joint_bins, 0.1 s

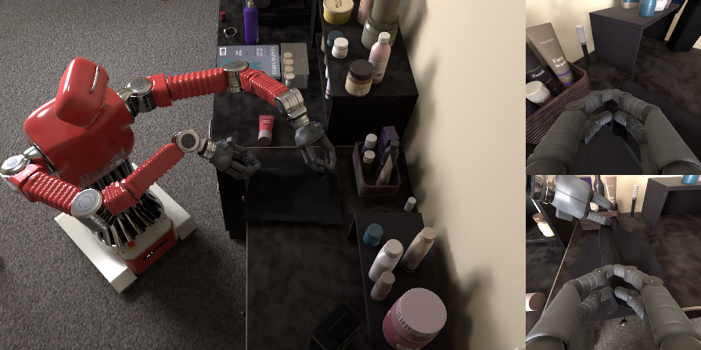R joints 123 -8 -79 78 -125 62 -35, 644 288 113, 64 56 -52, 65 -76 0, 0, tips 18 -4 147, 18 5 147, -18 9 145, -18 -7 146. L joints 115 60 -70 76 -101 56 -83, 811 451 117, 83 -13 -53, -16 -99 -1, 0, tips 19 3 148, 18 -6 149, -18 -8 147, -18 9 147. Torso joints 132. Camera 1248 -284 1300, -39 40 -83, 72 70 0

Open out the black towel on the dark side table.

126 126 126 129 125 128 132 0 128 128 128 128 128 128 128 128 128 128 128 128 125 132 128 131 130 126 126 0 128 128 128 128 128 128 128 128 128 128 128 128 128
